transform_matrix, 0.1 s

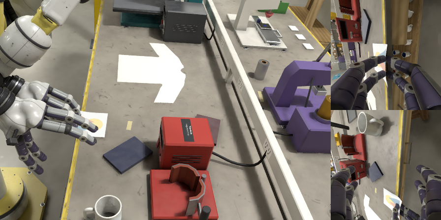R 684 -3 1000, 51 39 -77, -61 -47 -64, 202, tips 29 -117 235, 29 117 235, -29 117 235, -29 -117 235. L 518 194 898, 69 44 -57, -48 -31 -82, 0, tips 29 9 235, 29 -11 235, -29 -11 235, -29 11 235. Camera 1296 -501 1842, -35 68 -64, 83 54 12
right matrix: 0.608 -0.608 0.510 0.684 -0.794 -0.466 0.391 -0.003 0.000 -0.643 -0.766 1.000; gripper: 0.202; thumb: 0.029 -0.117 0.235; index: 0.029 0.117 0.235; middle: -0.029 0.117 0.235; ring: -0.029 -0.117 0.235
left matrix: 0.540 -0.483 0.689 0.518 -0.841 -0.310 0.443 0.194 0.000 -0.819 -0.574 0.898; gripper: 0.000; thumb: 0.029 0.009 0.235; index: 0.029 -0.011 0.235; middle: -0.029 -0.011 0.235; ring: -0.029 0.011 0.235

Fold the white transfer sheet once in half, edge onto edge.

right matrix: 0.608 -0.609 0.510 0.684 -0.794 -0.466 0.391 -0.003 0.000 -0.642 -0.766 1.000; index: 0.029 0.116 0.235; middle: -0.029 0.116 0.235; ring: -0.029 -0.116 0.235
left matrix: 0.540 -0.483 0.689 0.518 -0.841 -0.310 0.442 0.194 0.000 -0.819 -0.574 0.898; thumb: 0.029 -0.018 0.222; index: 0.029 0.026 0.215; middle: -0.029 0.027 0.214; ring: -0.029 -0.026 0.215
